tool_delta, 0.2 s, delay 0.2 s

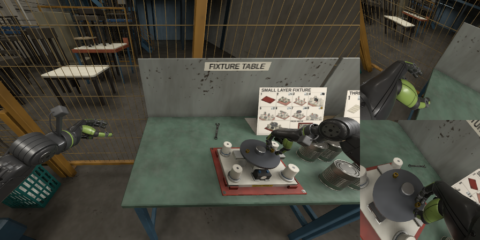R 412 443 380, 1 100 0, -39 1 92, 16, tips 15 31 124, 24 61 125, 6 62 125, -10 40 65, -21 39 59. L -304 351 408, 61 57 55, 67 -1 -74, 63, tips 15 -8 124, 24 -86 126, 6 -86 125, -10 -40 66, -21 -39 59. Base. Camera 584, 0 60 80, 100 0 0

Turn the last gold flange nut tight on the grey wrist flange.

R497500500499500404496t500504500i500500500m500501500r500500501l500500501 L500500500500500500501t500500500i500500500m500501500r500500500l500500500 B500500500
